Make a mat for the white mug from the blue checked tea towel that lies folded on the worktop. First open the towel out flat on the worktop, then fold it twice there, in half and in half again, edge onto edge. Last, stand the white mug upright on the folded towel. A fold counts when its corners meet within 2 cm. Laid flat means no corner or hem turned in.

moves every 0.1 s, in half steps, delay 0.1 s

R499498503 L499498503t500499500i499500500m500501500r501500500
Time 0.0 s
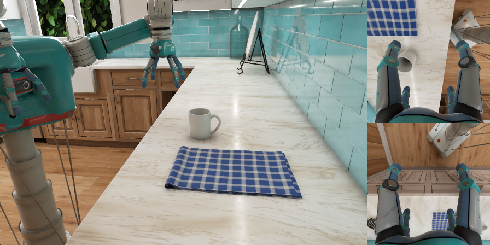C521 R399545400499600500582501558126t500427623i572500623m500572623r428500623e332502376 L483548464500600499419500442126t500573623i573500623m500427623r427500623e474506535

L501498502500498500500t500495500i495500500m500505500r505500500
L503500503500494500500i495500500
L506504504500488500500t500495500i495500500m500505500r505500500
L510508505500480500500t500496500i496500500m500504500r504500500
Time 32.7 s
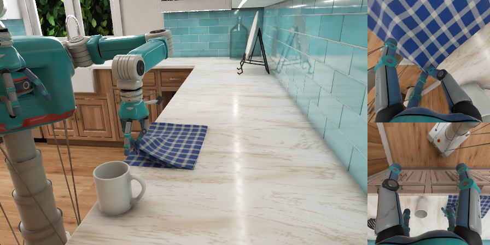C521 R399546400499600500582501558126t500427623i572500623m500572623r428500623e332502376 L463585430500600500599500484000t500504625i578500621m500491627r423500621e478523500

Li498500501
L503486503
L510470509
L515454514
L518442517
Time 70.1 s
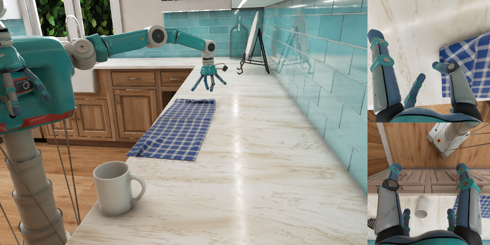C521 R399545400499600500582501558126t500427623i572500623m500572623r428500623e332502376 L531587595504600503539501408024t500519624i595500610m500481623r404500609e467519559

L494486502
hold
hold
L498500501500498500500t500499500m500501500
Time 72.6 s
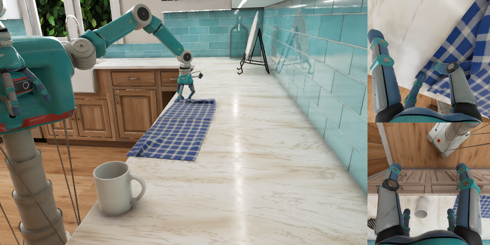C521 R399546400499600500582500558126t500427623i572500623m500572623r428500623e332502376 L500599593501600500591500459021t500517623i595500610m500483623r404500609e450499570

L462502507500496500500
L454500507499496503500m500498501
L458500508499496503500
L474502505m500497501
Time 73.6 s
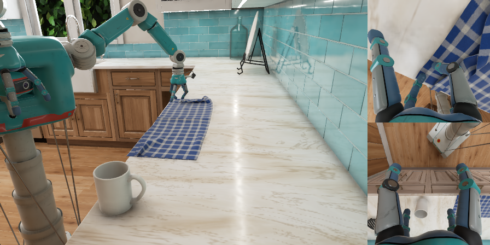C521 R399546400499600500582501558126t500427623i572500623m500572623r428500623e332502376 L491599595500600500593500462022t500518623i595500610m500483623r404500609e446495572

L498458501t500502500
L502442480500508500500m500499500
L503442453500520500500t500500499m500501500
L505458435500528500500t500499500
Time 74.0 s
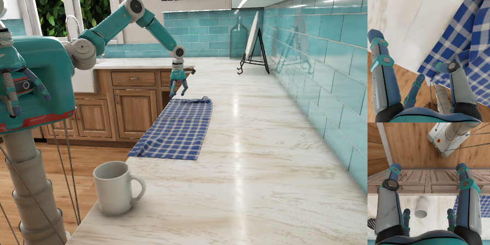C521 R399545400499600500582501558126t500427623i572500623m500572623r428500623e332502376 L491592593500600500592500460027t500520623i595500610m500479624r404500609e442490571

L508480423500532500500t500499500m500502500
L508492419500534500500e496490495
L506494418500534500500
L504494418498534501500
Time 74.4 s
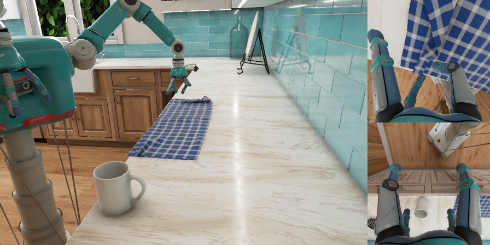C521 R399545400499600500582501558126t500427623i572500623m500572623r428500623e332502376 L493586577500600501580500440025t500519623i595500610m500481624r404500609e439485569

L500496420498534501500
L497496418498534501500
L492496420500534500500
L486498422500534500500
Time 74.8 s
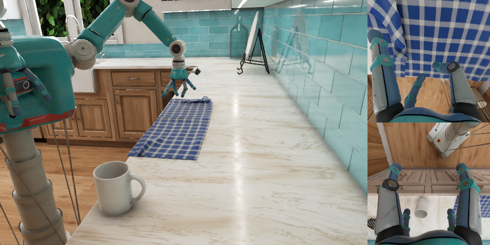C521 R399546400499600500582501558126t500427623i572500623m500572623r428500623e332502376 L493586558500600500561500421024t500519623i595500610m500481624r404500609e440484567

L482500422498534501500
L477502421498536501500
L472502423500534500500
L467502422500534500500
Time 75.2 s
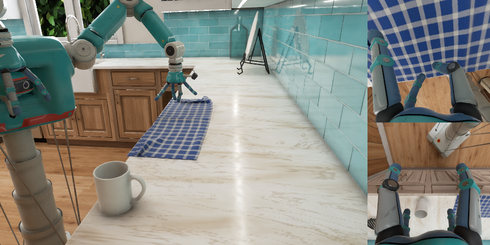C521 R399546400499600500582501558126t500427623i572500623m500572623r428500623e332502376 L489586541500600500537500407024t500519623i595500610m500481624r404500609e442484565

L463502424500534500500
L460504425498534501500
L460504425498534501500
L460504427500534500500
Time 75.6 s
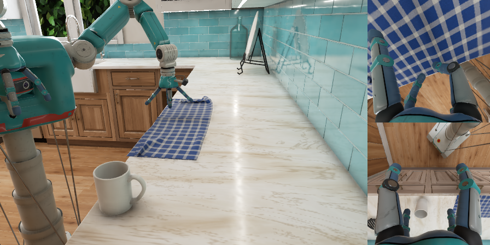C521 R399546400499600500582501558126t500427623i572500623m500572623r428500623e332502376 L481587523500600500512500401024t500519623i595500610m500481624r404500609e446485563

L461504429500532500500
L469502441498526501500
L478500461498518501500
L488498479500510500500
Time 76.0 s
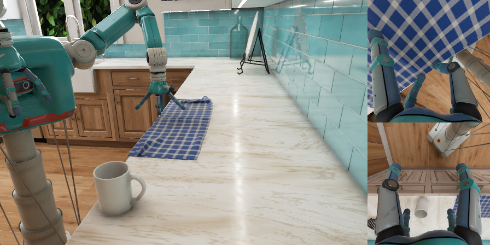C521 R399546400499600500582501558126t500427623i572500623m500572623r428500623e332502376 L473588508500600500488500401024t500519623i595500610m500481624r404500609e452491562

hold
hold
L499498503
hold
hold
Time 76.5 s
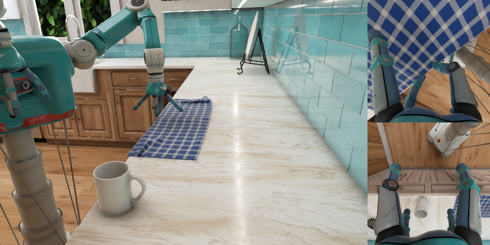C521 R399546400499600500582501558126t500427623i572500623m500572623r428500623e332502376 L472588505500600500484500401024t500519623i595500610m500481624r404500609e454493561

hold
L499498503
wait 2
L494514500
L489530498
L490534497
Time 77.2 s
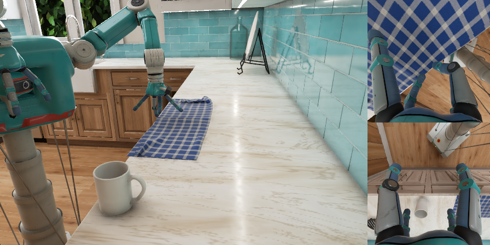C521 R399545400499600500582501558126t500427623i572500623m500572623r428500623e332502376 L471590505500600500484500401024t500519623i595500610m500481624r404500609e455494561

L493528498498500501500
L494522500
L496516501
L499514503
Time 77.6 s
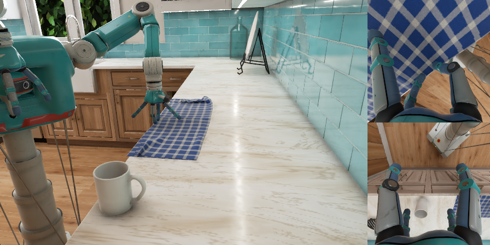C521 R399546400499600500582501558126t500427623i572500623m500572623r428500623e332502376 L470596505500600500484500401024t500519623i595500610m500481624r404500609e458498560

L501514502
hold
Lm500499500
hold
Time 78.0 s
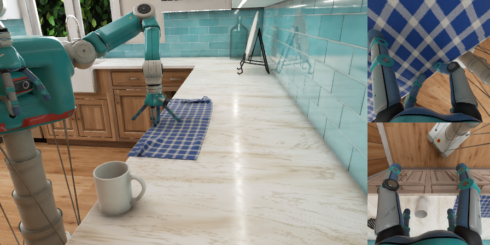C521 R399546400499600500582501558126t500427623i572500623m500572623r428500623e332502376 L470599505500600499484499401023t500518623i595500610m500482623r404500609e459500560

L499504503
Lm500498501
L499502503
L501500502t500497501i501500499m500502501
Lt500496501m500503501
Lt500495500m500504500
Lt500494500m500505500
Lt500494500m500505500
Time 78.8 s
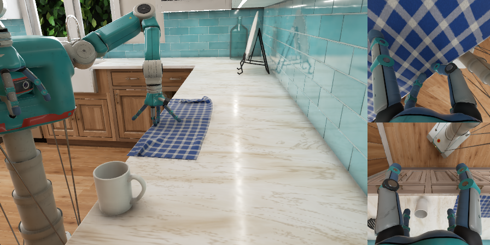C521 R399546400499600500582501558126t500427623i572500623m500572623r428500623e332502376 L470599505500600499484499401017t500515624i595500610m500484623r404500609e459500560

L499502503t500498500m500505500
Lt500500499m500506499
Lt500489495i501500499m500514493r501500500
Lt500480489i498500501m500525484r503500503
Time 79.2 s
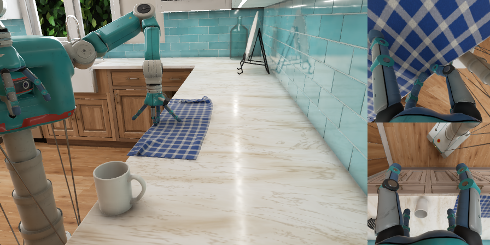C521 R399545400499600500582501558126t500427623i572500623m500572623r428500623e332502376 L470599505500600499484499401013t500513624i595500610m500486624r404500609e459500560

Lt500476484i496500504m500530476r505500504
Lt500483487i494500504m500523481r505500504
Li495500504m500522482r505500504
Lt500501503i507500494m500497505r495500496
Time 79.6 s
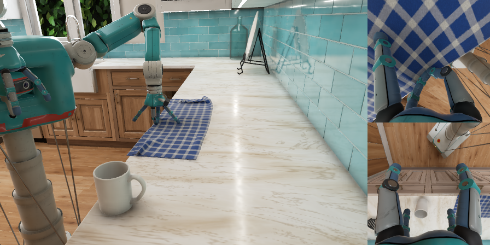C521 R399546400499600500582501558126t500427623i572500623m500572623r428500623e332502376 L470600505500600500484500401000t500504620i591500613m500496619r407500612e459500560

hold
Lt500500502m500499503
Lt500497501m500503501
L500498500t500496500m500505502
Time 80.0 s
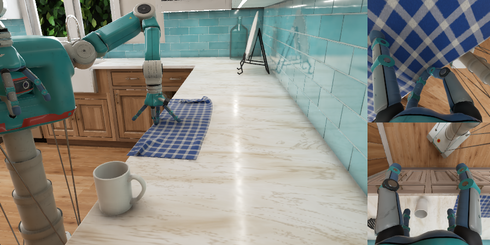C521 R399545400499600500582501558126t500427623i572500623m500572623r428500623e332502376 L470599505500600500484500401000t500504623i594500610m500494623r404500609e459500560

L501486502t500495500m500505502
L503472501m500507500
L506460500t500487493i500500499m500518490r501500501
L512454498t500478485i498500502m500532479r504500503
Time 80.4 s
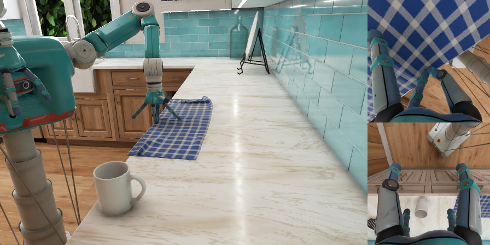C521 R399546400499600500582501558126t500427623i572500623m500572623r428500623e332502376 L470596505500600500484500401000t500504626i595500610m500495627r404500609e458498561

L516456497t500472478i495500504m500539468r506500505
L510474499t500499498i496500503m500503499r505500504
Li500500499m500502497r504500503
Li502500498m500502496r500500499
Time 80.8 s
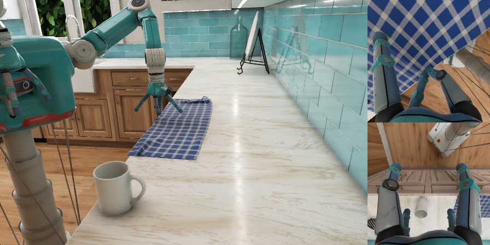C521 R399545400499600500582501558126t500427623i572500623m500572623r428500623e332502376 L473588504500600500484500401000t500502624i590500614m500495627r409500613e455493561

Lt500496497i504500497m500506494r497500498
Lt500492495i496500503m500512492r503500502
Lt500493496m500511493r506500504
Lt500497498m500507496r505500504
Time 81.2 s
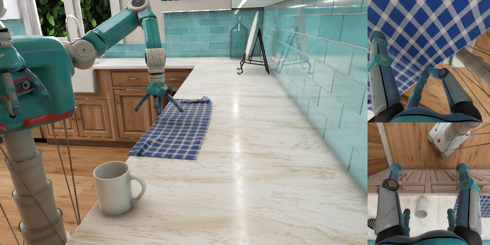C521 R399545400499600500582501558126t500427623i572500623m500572623r428500623e332502376 L473588504500600500484500401000t500504623i592500612m500494625r408500612e455493561

Lm500506497
Li501500500m500507496r499500499
Lr498500498
hold
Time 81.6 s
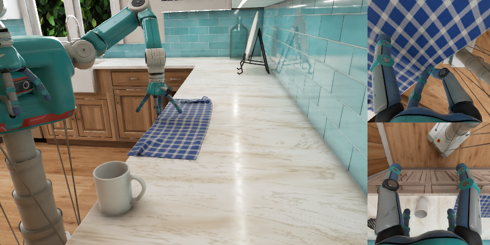C521 R399546400499600500582501558126t500427623i572500623m500572623r428500623e332502376 L473588504500600500484500401000t500504623i588500615m500494624r413500616e455493561

Li502500498r500500499
Lt500499498m500505496r500500501
Lt500507500i503500497m500496499r497500498
Lt500514500i507500494m500486499r494500495
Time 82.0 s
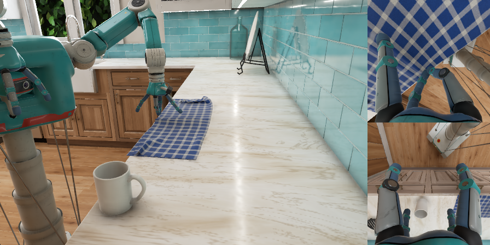C521 R399546400499600500582501558126t500427623i572500623m500572623r428500623e332502376 L473588504500600500484500401000t500504623i589500615m500494624r412500615e455493561

Lt500514500i507500494m500483500r493500494
Lt500512500m500487500
Li505500496
Lt500503500i505500496
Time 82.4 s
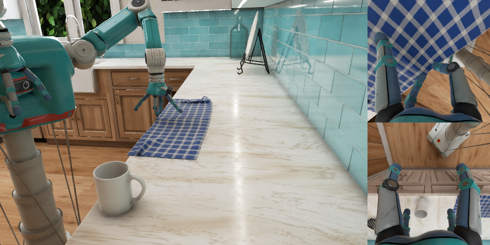C521 R399546400499600500582501558126t500427623i572500623m500572623r428500623e332502376 L473588504500600500484500401024t500519623i590500613m500481623r405500609e455493561

Li505500496
L494506502
L489522504t500499500i502500498m500501500
L487530505
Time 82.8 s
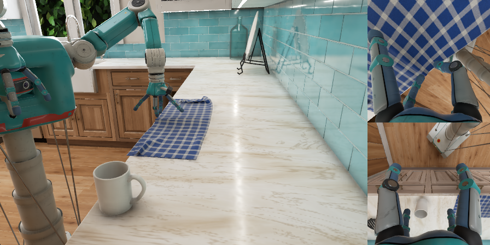C521 R399545400499600500582501558126t500427623i572500623m500572623r428500623e332502376 L472589504500600500484500401030t500522623i595500610m500479623r404500609e455494561

L486532503
L490526501i502500498
L494520502
L499516503
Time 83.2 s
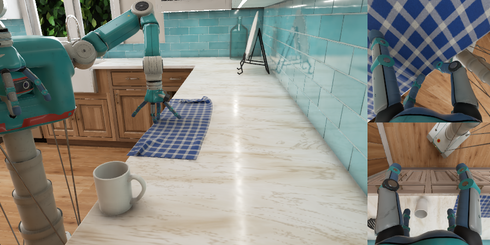C521 R399546400499600500582501558126t500427623i572500623m500572623r428500623e332502376 L470596505500600500484500401028t500521623i594500610m500479623r404500608e458498560

L501514502
L500510500
hold
Li502500498
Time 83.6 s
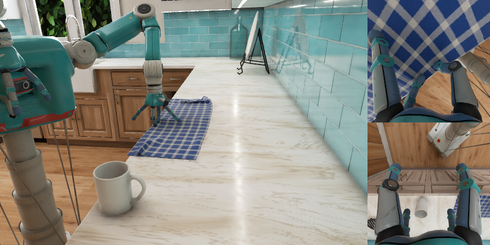C521 R399545400499600500582501558126t500427623i572500623m500572623r428500623e332502376 L470599505500600500484499401027t500520622i595500610m500480622r404500608e459500560

L499502503t500497499i501500499m500505498r502500502
Lt500495498i497500502m500508497r504500503
Li495500504r505500504
Lt500493497m500509496r505500504
Lt500488494i498500501m500517491r505500504
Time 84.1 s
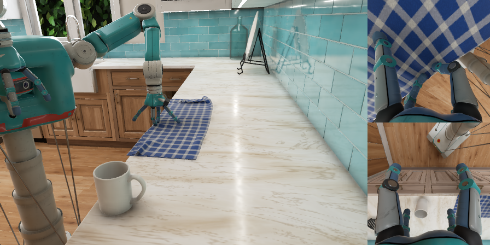C521 R399546400499600500582501558126t500427623i572500623m500572623r428500623e332502376 L470600505500600499484499401017t500516621i590500614m500486620r407500611e459500560

Lt500483490i499500501m500523485r505500504
Lt500486492i499500501r506500504
Lm500516490r506500504
Lt500489494i499500500r506500503
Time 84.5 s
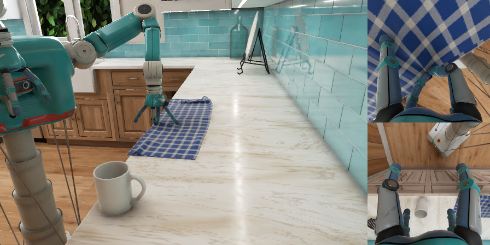C521 R399546400499600500582501558126t500427623i572500623m500572623r428500623e332502376 L470600505500600500484500401000t500508617i586500617m500496616r412500615e460500560

Lt500488493m500517489r506500503
Lt500485492i499500500m500518488r506500503
Lt500484491i496500502m500519487r505500503
Lt500483490i494500503m500520486
